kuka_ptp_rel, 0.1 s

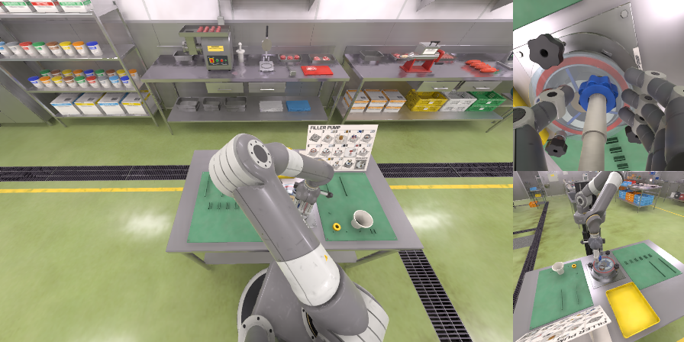R joints -73 54 -63 128 60 57 120, 462 145 129, 4 4 -100, -100 -6 -5, 63, tips 0 -45 176, 30 41 178, 0 42 178, -30 42 178. Torso joints 906. Base. Camera 8 188 911, 55 25 -80, 41 -91 0

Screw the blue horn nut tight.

PTP_REL {A1 0.67, A2 -0.92, A3 0.83, A4 -0.47, A5 -1.67, A6 -0.67, A7 -4.45}
GRIP(62.7)
